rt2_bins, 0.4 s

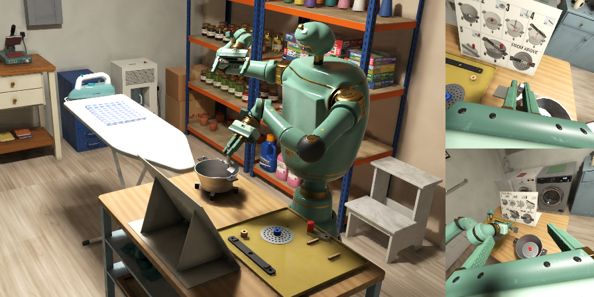R 411 -90 452, 58 67 -46, 73 -68 -7, 110. L 509 166 230, 73 22 -64, 29 -96 0, 12. Base. Camera 1212 1718 967, -37 -84 -39, -92 39 4

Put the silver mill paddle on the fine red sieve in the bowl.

0 128 128 128 128 128 128 0 120 59 97 127 128 129 255 128 128 128
